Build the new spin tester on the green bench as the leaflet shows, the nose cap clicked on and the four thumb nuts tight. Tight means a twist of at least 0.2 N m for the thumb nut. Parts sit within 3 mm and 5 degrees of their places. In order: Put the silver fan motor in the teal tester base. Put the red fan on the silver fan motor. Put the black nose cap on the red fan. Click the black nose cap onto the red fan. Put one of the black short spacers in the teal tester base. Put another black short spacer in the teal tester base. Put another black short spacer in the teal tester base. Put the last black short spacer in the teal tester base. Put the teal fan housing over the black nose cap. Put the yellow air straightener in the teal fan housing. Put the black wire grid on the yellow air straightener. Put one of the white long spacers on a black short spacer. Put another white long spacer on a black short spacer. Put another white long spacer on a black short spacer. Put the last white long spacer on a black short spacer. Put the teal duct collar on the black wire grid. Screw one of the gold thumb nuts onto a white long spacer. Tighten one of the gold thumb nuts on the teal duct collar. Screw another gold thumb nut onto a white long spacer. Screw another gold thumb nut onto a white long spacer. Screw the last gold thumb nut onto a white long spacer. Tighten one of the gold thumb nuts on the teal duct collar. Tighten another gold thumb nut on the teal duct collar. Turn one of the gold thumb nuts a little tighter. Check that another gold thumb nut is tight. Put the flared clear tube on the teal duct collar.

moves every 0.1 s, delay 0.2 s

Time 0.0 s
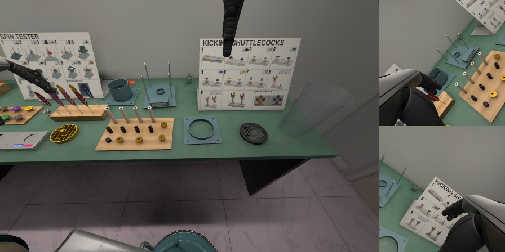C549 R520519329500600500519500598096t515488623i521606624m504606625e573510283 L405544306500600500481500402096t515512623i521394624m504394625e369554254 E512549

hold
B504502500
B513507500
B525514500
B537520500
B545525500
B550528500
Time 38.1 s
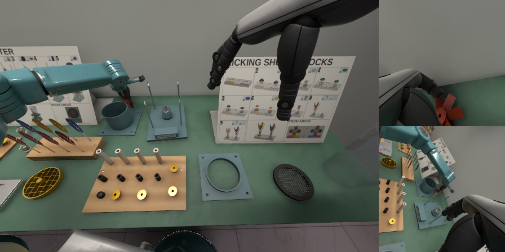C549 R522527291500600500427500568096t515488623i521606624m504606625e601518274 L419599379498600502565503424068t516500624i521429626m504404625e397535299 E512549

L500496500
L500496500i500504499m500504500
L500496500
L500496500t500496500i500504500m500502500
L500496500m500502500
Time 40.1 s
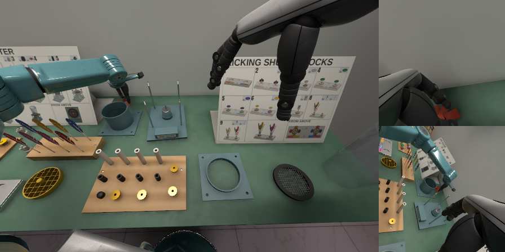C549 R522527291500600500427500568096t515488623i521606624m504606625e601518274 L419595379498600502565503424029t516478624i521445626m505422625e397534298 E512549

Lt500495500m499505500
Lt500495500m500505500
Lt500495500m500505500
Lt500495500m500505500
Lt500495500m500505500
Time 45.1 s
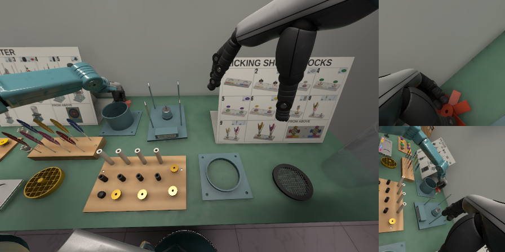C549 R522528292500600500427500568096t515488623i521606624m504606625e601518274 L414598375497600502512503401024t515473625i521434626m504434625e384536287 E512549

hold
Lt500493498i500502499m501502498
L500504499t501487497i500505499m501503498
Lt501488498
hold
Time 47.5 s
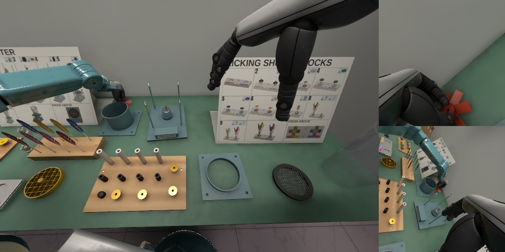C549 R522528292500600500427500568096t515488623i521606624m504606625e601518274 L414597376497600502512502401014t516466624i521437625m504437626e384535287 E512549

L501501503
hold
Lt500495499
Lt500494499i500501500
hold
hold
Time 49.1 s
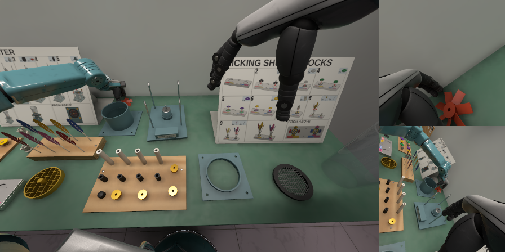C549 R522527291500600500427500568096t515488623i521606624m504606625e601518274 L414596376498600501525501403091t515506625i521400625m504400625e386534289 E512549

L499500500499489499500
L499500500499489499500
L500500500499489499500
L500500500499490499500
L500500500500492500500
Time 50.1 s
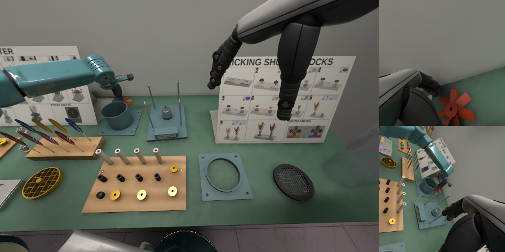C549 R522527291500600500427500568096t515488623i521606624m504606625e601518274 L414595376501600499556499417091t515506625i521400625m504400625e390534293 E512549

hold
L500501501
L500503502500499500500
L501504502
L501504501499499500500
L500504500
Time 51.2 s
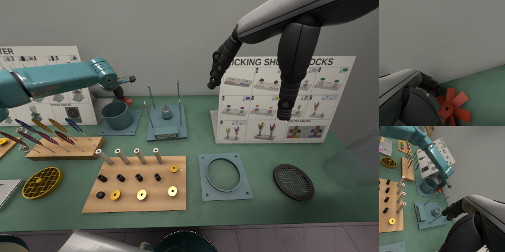C549 R522527291500600500427500568096t515488623i521606624m504606625e601518274 L414598376501600498557498418091t515506625i521400625m504400625e392535294 E512549

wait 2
Lt500501499m500504500
hold
Lm500504500
Lt500497500m500504500
Lt501495501m500504500
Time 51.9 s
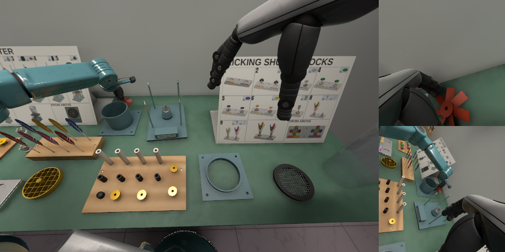C549 R522527291500600500427500568096t515488623i521606624m504606625e601518274 L414599376501600498557498418090t515507624i521400625m504404625e392535294 E512549

Lt501495501
Lt501495500
hold
Lm500502500
Lt500494500m500504500
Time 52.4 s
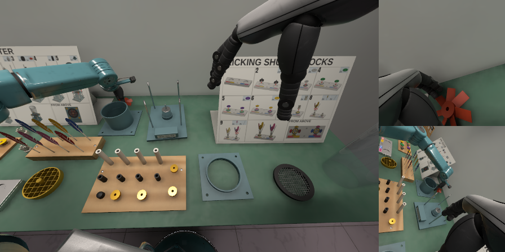C549 R522527291500600500427500568096t515488623i521606624m504606625e601518274 L414599376501600498557498418083t516502624i521400625m504407625e392535294 E512549

Lt500492501
hold
Lt500493501
hold
L500498500
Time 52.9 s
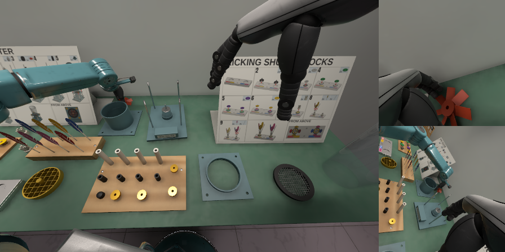C549 R522527291500600500427500568096t515488623i521606624m504606625e601518274 L414599376501600498557498418081t517499624i521400625m504406625e392535294 E512549

hold
L499497500
L499498500
L500498501
L500498500
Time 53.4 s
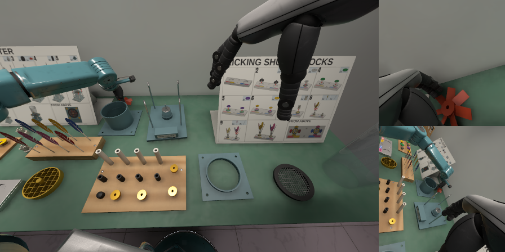C549 R522527291500600500427500568096t515488623i521606624m504606625e601518274 L414598376501600498557498418080t517498624i521400625m504406625e391535294 E512549

L500497500t499502500m500499500
L500498500
hold
hold
hold
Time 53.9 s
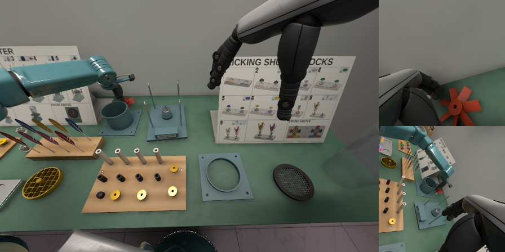C549 R522527291500600500427500568096t515488623i521606624m504606625e601518274 L414597377501600498557498418077t516496625i521400625m504408625e391534294 E512549

L500496500
L500493500
L501493500501501500500
L503495500501503500500
L504496500500504500500
L505497501500504500500
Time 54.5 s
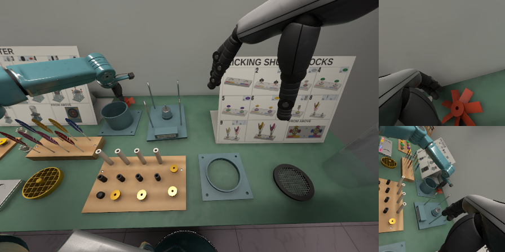C549 R522527291500600500427500568096t515488623i521606624m504606625e601518274 L414594377501600499556499417077t516497625i521400625m504408625e391534294 E512549

L505498501501504500500
L505498501501505500500
L504498501500505500500e500496500
L504498501500504500500
hold
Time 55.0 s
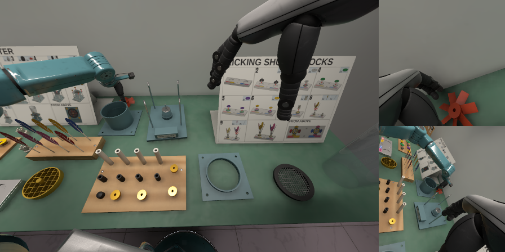C549 R522527291500600500427500568096t515488623i521606624m504606625e601518274 L417593377500600500549499413077t516497625i521400625m504408625e390533293 E512549

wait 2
Lt500501500m500501500
Lt499504500i498498500m500512499
Lt499509499i496496499m500532484
Lt499513499i495496499m502544461
Lt500511499i496497499m502531455
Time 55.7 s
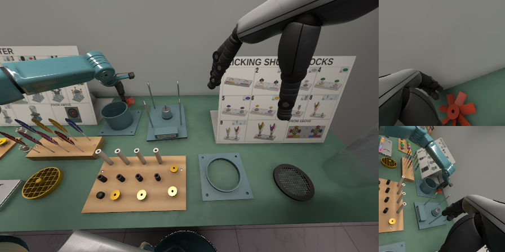C549 R522527291500600500427500568096t515488623i521606624m504606625e601518274 L417592377500600500547499412078t516498625i521399625m504412625e391532293 E512549

Lt500507499m502513469
hold
Lm500501496
hold
Lt500495501i500505501
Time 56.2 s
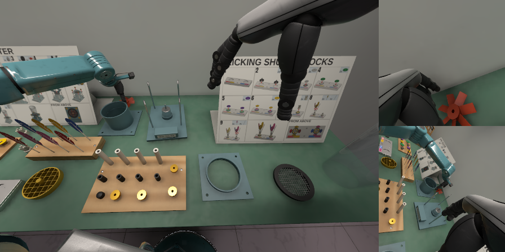C549 R522527291500600500427500568096t515488623i521606624m504606625e601518274 L417592377500600500547499412072t515512623i515395624m506456576e391532293 E512549

Lt500489502i500510502m500500499
Lt500486501i500514501
Lt500488497i500513495
Lt500490492i500511490
Lt500489485i501511483
Lt501490485i501510487
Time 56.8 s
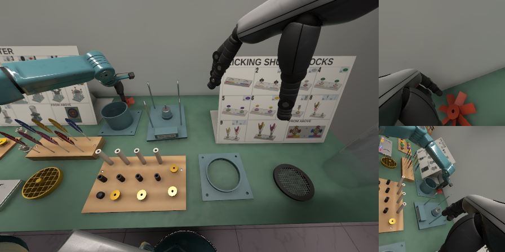C549 R522527291500600500427500568096t515488623i521606624m504606625e601518274 L417592377500600500547499412049t515497624i515411624m506456574e391532293 E512549

Lt501490490i500505493
Lt499498498i499501499m500500499
Lt499500499i500502500m500501500
Lt500497499i500503500m500500501
Li500502499m500500499
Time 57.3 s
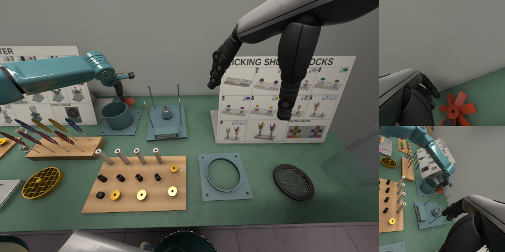C549 R522527291500600500427500568096t515488623i521606624m504606625e601518274 L417592377500600500547499412028t516483608i516424608m506456574e391532293 E512549

Lt500500499i500501500m500499500
Lt500501500i500501500
Lt500499499i500503499m500500499
Lt500499500i500501500m500501500
Lt501499500i500499500
Lm500500501
hold
Lt500498500i500503500
L501503501500501501500t500495500i500505500
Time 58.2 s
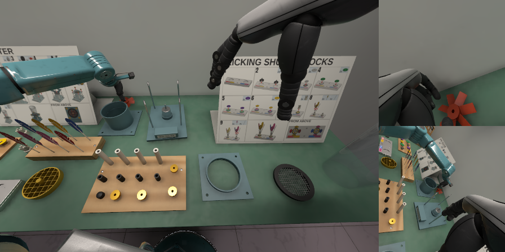C549 R522527291500600500427500568096t515488623i521606624m504606625e601518274 L417592377500600500547499412023t517480606i517427607m506456574e391532293 E512549

L501506502
L501508502500502500500i500501500
L501508502t500500499i500502499m500500499
L500507502501501500500t500501500i500501500m501500500
L501507502501502500500m500501500
L500508502t500498500i500503500m500500498
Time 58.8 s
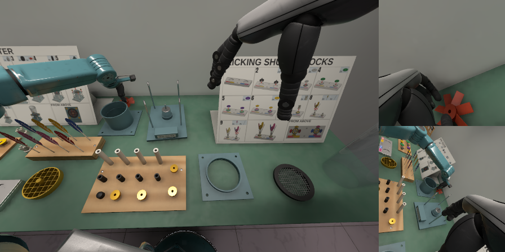C549 R522527291500600500427500568096t515488623i521606624m504606625e601518274 L418595378500600499545500411017t517475606i517431607m506456574e391533294 E512549

L500507502500501500500t500499500i500501500m499500500
L500504501500501500500t500497499i500502499m500500499
Lt500499500i500499500m500500501
Lm500500501
L500500500
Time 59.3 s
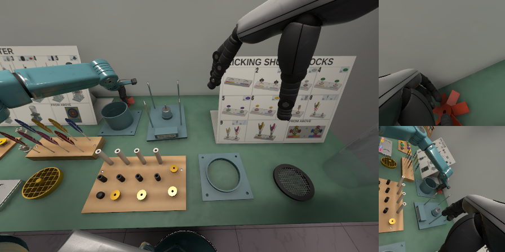C549 R522527291500600500427500568096t515488623i521606624m504606625e601517273 L418599379500600500543500410014t517474606i517433607m506457573e392535294 E512549

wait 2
L500501500500501500500
hold
L499502500500501500500
L499502499500501500500
L499502499500501500500
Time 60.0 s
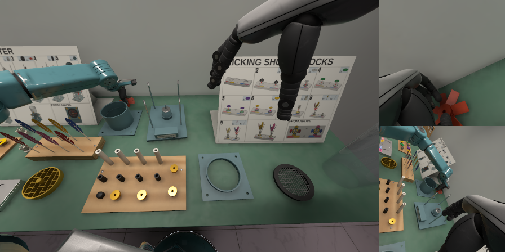C549 R522527291500600500427500568096t515488623i521606624m504606625e601518274 L418599379500600500542500409014t517474606i517432607m506457574e392535294 E512549

L500502500500501500500
L500503500
L500503500
L500503500
L500503500
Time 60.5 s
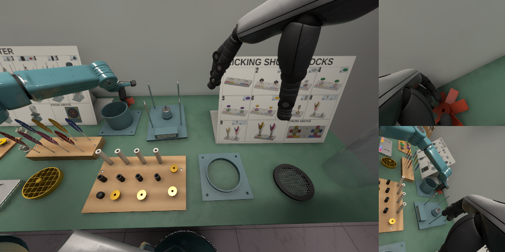C549 R522527291500600500427500568096t515488623i521606624m504606625e601518274 L418600379500600500540500408014t517474606i517432607m506457574e391536294 E512549

hold
hold
hold
Lt501495500i500504500
hold
Li501504500
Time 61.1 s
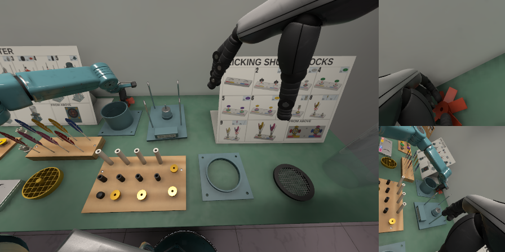C549 R522527291500600500427500568096t515488623i521606624m504606625e601518274 L418601379500600500540500408014t517474606i517433607m506457574e391536294 E512549

Lt500501499i500501499
Lt500499498i501503498m500500497
Lt500498499
Lt500497499i500503499m500500497
Lm500500497
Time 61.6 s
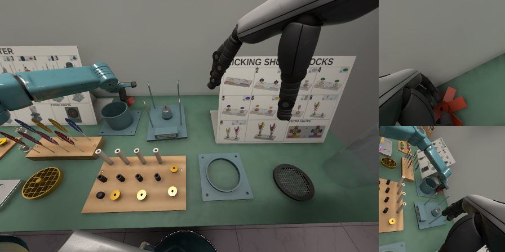C549 R522527291500600500427500568096t515488623i521606624m504606625e601517273 L418601379500600500540500408011t518472606i518435607m506457572e391536294 E512549

Lt500497499i500504499m500500497
Lm500500497
hold
L500500500m500500497
hold
hold
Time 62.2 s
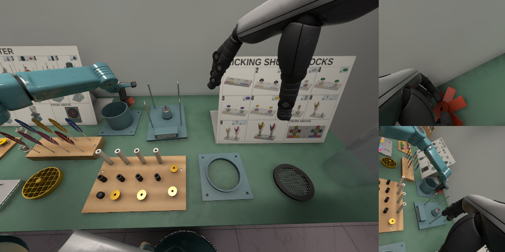C549 R522527291500600500427500568096t515488623i521606624m504606625e601518274 L418601379500600500540500408011t518472606i517434608m506457567e391536294 E512549

L500499500m500499499
L500497500
L500496500
L500496500
L500496500
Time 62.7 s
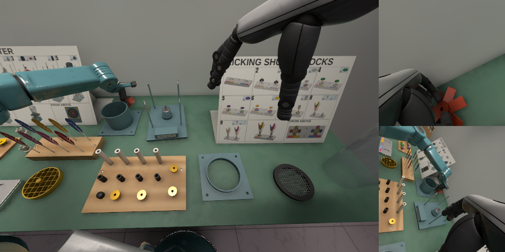C549 R522527291500600500427500568096t515488623i521606624m504606625e601517273 L418601379500600500540500408011t518472606i517435608m506456565e391536294 E512549

L500496500
hold
hold
hold
L500496500
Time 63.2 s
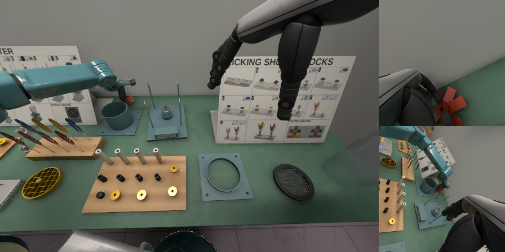C549 R522527291500600500427500568096t515488623i521606624m504606625e601518274 L418599379500600500540500409011t518472606i517435608m506456565e391535294 E512549

L501491500
L500486500
L500483500
L500481500
L500479500e500489499
L500477500
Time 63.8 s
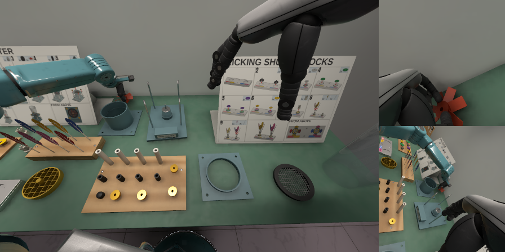C549 R522527291500600500427500568096t515488623i521606624m504606625e601518274 L418594379500600500540500409011t518472606i517435608m506456565e390534293 E512549

L501477500
L501480498
L503481497499501500500
L504484495
L506486493500502500500
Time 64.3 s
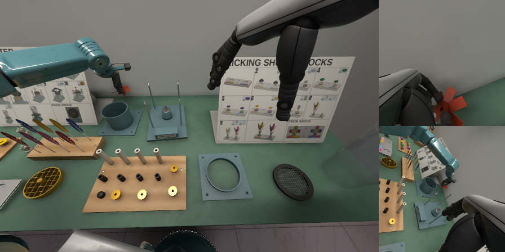C549 R522527291500600500426500568096t515488623i521606624m504606625e601518274 L418583379500600500540500408011t518472606i517435608m506456565e390529293 E512549

L509489489500503500500
L512491484500503500500
L515494480500504500500
L517496478500505500500
L519498476499505500500
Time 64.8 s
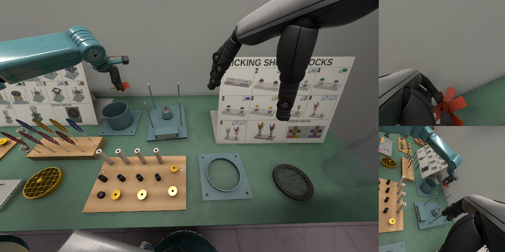C549 R522527291500600500427500568096t515488623i521606624m504606625e601518274 L422576374500600500537500407011t518472606i517435608m506456565e388527291 E512549

L519499475499505500500
L519499475500505500500e495496494
L519498475500506499500
L520498476499506499500
L521499478499505500500
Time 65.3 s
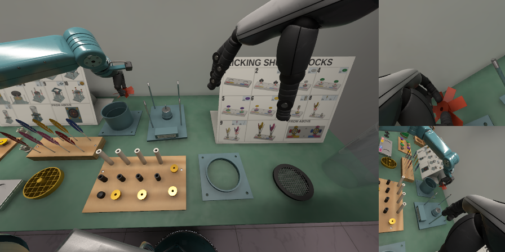C549 R522527291500600500426500568096t515488623i521606624m504606625e601518274 L431575362499600500529500404011t518472606i517435608m506456565e385527287 E512549

L522499482499504500500
L523499485499503500500
L523500489500502500500
L523500493500502500500
L524499496
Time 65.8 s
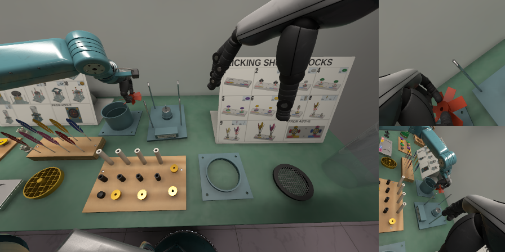C549 R522527291500600500427500568096t515488623i521606624m504606625e601518274 L443574351500600500520500402011t518472606i517435608m506456565e385526287 E512549

L525499498499501500500e516494514
L526500501
L527500503
L527500503
L526500503e521495513
